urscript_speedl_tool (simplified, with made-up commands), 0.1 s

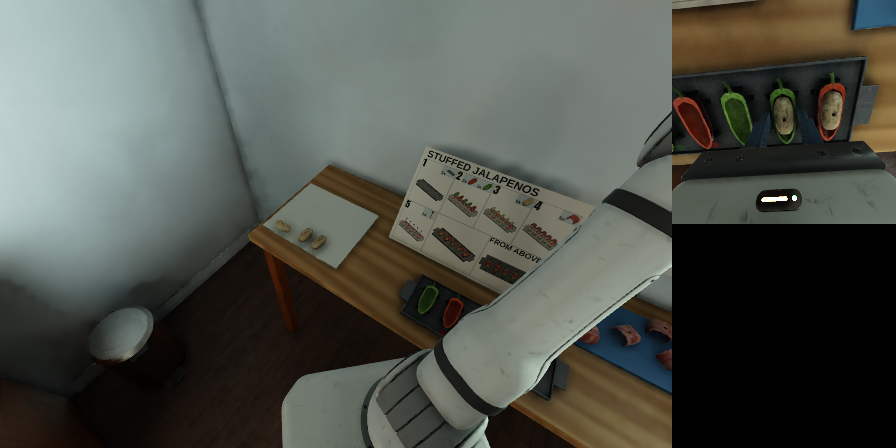R 417 712 261, 0 100 0, 82 0 -57, 39. Base. Head -9 48. Camera 1568, 0 75 66, 100 0 0

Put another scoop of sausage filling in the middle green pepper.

speedl(in_tool([-0.005, -0.038, -0.122, 0.00, 0.00, 0.00]), a=5)
rq_move(164)
set_base([0.000, 0.000, 0.00])
set_head([0.00, 0.00])
